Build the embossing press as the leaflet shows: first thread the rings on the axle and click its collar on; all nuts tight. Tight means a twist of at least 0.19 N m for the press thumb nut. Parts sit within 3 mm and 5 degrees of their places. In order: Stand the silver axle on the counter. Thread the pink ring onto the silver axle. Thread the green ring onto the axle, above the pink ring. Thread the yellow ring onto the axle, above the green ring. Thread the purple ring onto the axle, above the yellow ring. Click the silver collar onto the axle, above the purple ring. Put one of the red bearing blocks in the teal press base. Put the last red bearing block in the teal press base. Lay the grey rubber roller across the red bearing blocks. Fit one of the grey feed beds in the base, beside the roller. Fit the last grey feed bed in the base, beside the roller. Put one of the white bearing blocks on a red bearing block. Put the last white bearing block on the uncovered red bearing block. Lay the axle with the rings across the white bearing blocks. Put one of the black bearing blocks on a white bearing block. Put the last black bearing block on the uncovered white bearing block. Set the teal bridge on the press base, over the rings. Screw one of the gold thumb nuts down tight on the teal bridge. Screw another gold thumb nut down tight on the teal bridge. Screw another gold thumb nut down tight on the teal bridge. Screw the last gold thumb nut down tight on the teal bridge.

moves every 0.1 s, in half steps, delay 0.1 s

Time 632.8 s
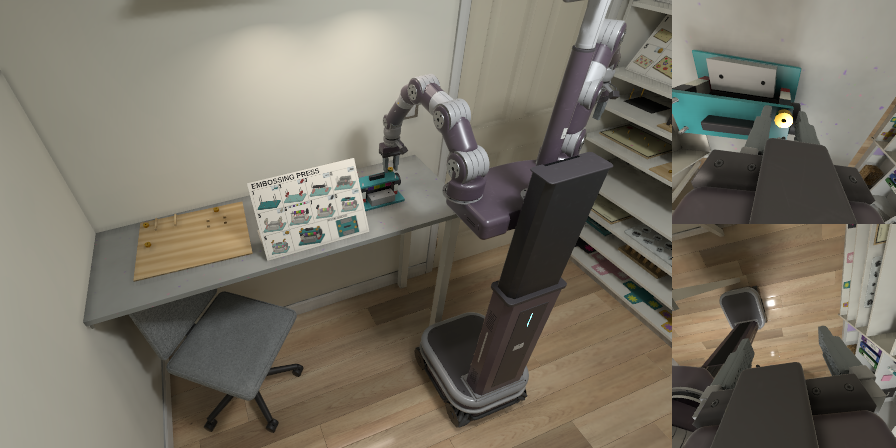C540 R732693614500600500594500534094e694599568 L544745623500600500591500540036e564638579

L499498497501440498500
L499498497500440500500
L501498498500440500500
L501498498500454500500
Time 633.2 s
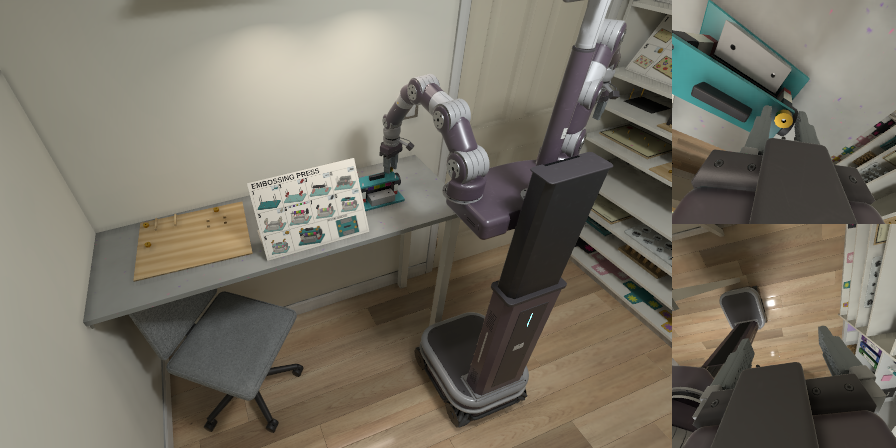C540 R732693614500600500594500534094e694599568 L544745623500600500564500577036e564638579

L501498498500480500500
L499498497500496500500
hold
hold
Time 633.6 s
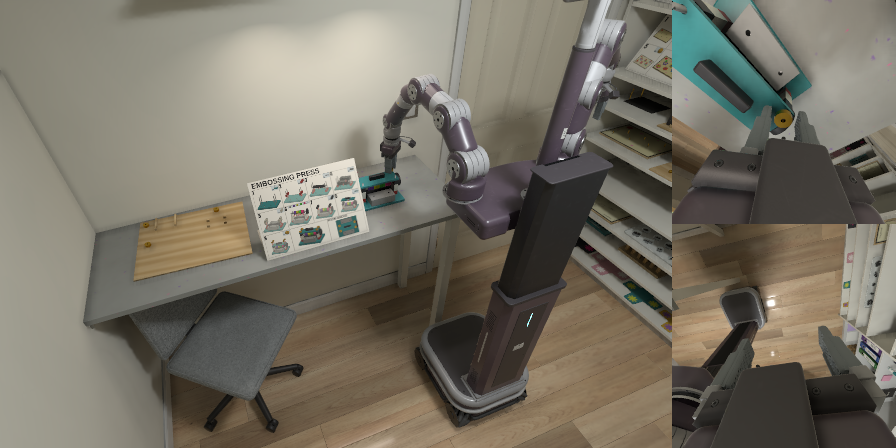C540 R732693614500600500594500534094e694599568 L544745623500600500551500586036e564638579

L501500498
hold
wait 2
L499498496500500500497
hold
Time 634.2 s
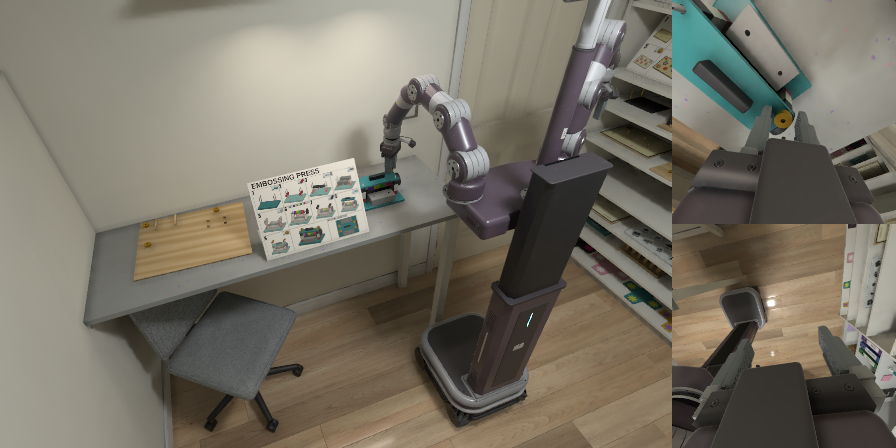C540 R732693614500600500594500534094e694599568 L544746623500600500551500586036e564638579

L501498498502500501497
L501498498502500501497
L499498497500500500497
L499498497500500500497
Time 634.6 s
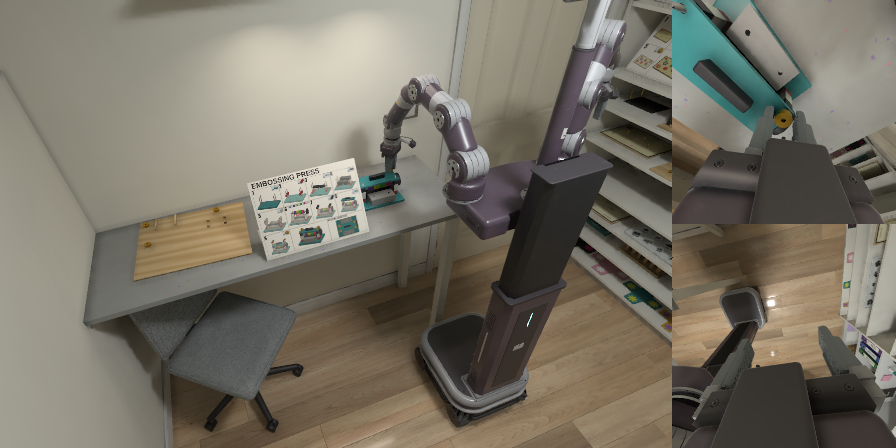C540 R732693614500600500594500534094e694599568 L544745623500600500551500586028e564638579

L501498498500500500497
L501498498500500500497
L499498497500500500497
L499498497500500500497
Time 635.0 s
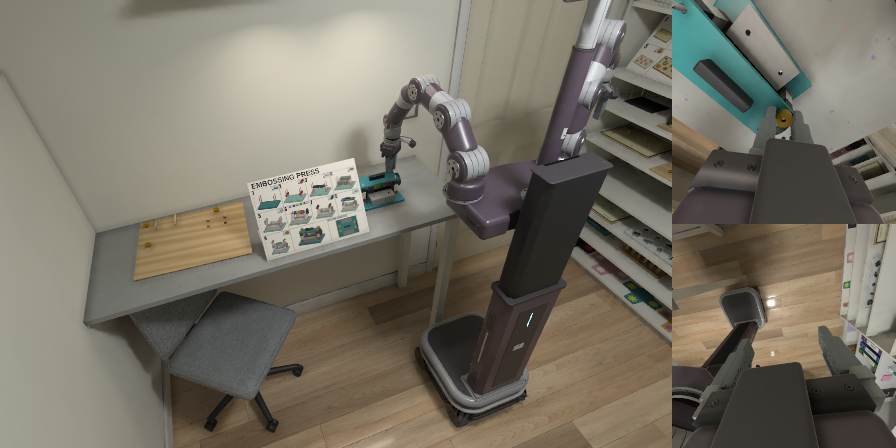C540 R732693614500600500594500534094e694599568 L544745623500600500551500586023e564638579

hold
L499498497500500500497
L499498497500500500497
L499498497500500500497
hold
L499498497500500500497
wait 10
L499498497502518501500
L499498497502550501500
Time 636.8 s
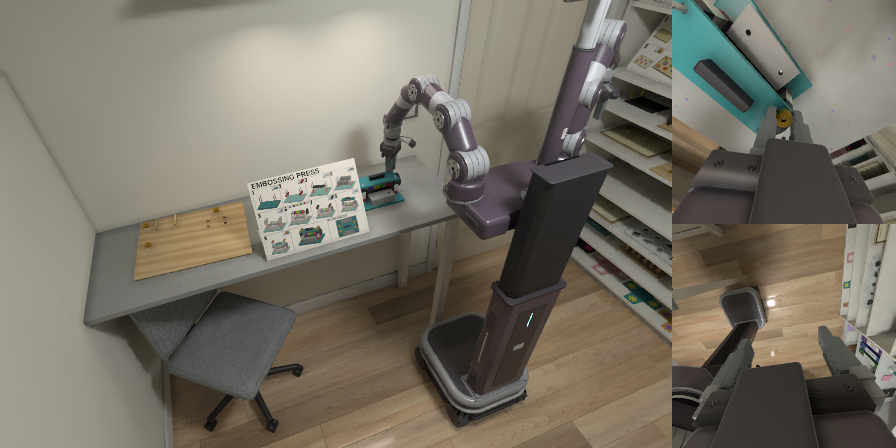C540 R732693614500600500594500534094e694599568 L544745623500600500556500583023e564638579

L499498497500572500500
L499498497500578500500
L499498497500578500500
L499498497500578500500
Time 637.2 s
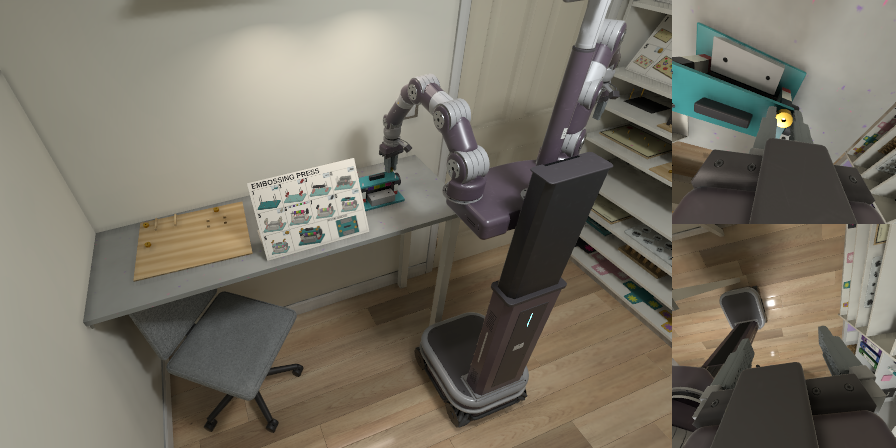C540 R732693614500600500594500534094e694599568 L544745623500600500592500540023e564638579

L501498498500580500500
L501498498500578500500
L501498498500578500500
L501498498500578500500
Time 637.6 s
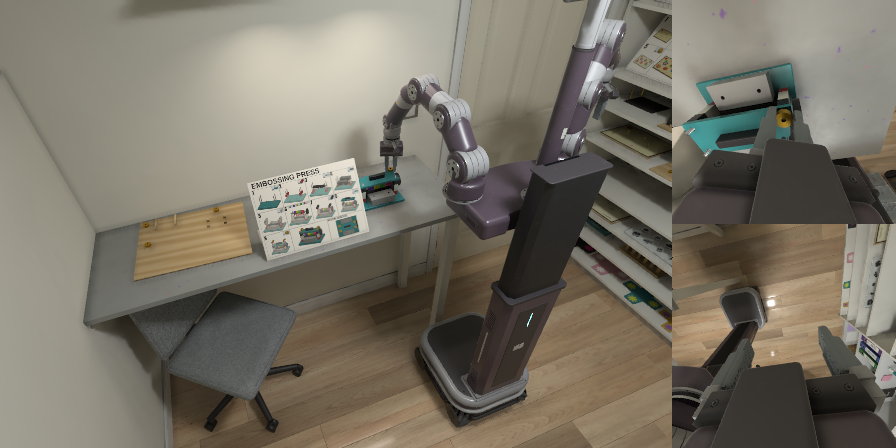C540 R732693613501600500594499534094e694599568 L544745623500600500598500480023e564638579

L501498498500580500500
L501500498500580500500
L501500498500578500500
L499498497500578500500
